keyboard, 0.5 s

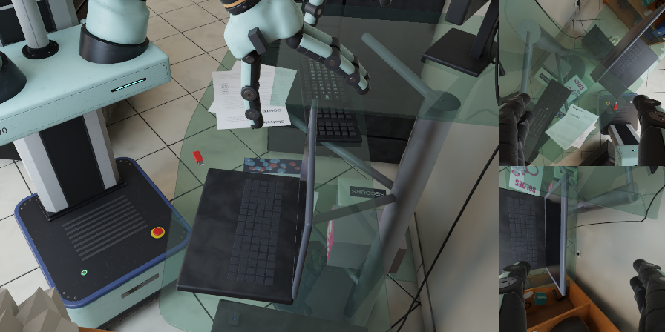R 95 416 577, 52 85 -7, 84 -53 -11, 152, tips 0 -92 177, 15 91 178, -15 91 178. L 187 360 791, 0 100 0, -79 0 -61, 152, tips 0 92 177, 15 -91 178, -15 -91 178. Camera 809, 1 70 71, 100 -2 0

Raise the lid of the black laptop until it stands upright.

esc
